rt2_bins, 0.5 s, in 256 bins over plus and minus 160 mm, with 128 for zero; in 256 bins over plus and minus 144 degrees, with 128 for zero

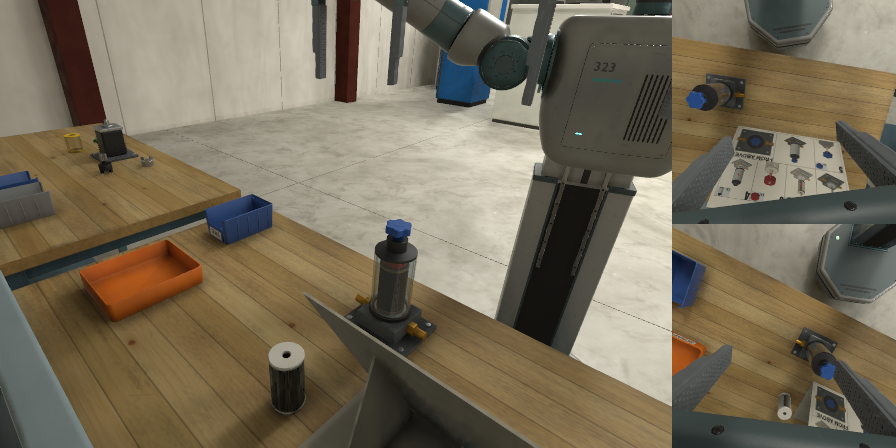R 407 -462 452, 0 0 -100, 0 100 0, 128. L 547 -103 462, 0 0 -100, 0 100 0, 128. Base. Camera 1091 -168 536, -80 -38 -46, -44 90 2

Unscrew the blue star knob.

0 128 124 126 128 128 128 0 128 124 128 128 128 128 0 128 61 128
